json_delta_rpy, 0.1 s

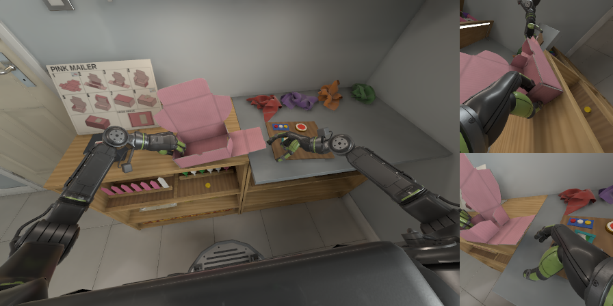R 461 -248 55, -4 76 -65, 100 6 1, 77, tips 15 1 124, 24 93 125, 6 93 125, -10 40 66, -21 39 60. L 517 144 35, 26 -28 -92, -2 96 -29, 4, tips 16 -37 123, 23 -55 124, 7 -57 123, -10 -43 56, -22 -42 51. Base. Head -8 52. Camera 95 -12 542, 61 -9 -79, -14 -99 0

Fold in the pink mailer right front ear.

{"right": {"position": {"x": 0.0, "y": 1.2, "z": -0.5}, "rotation": {"roll": 0.3, "pitch": 0.0, "yaw": 0.0}, "grip": 0.81}, "left": {"grip": 0.00}}
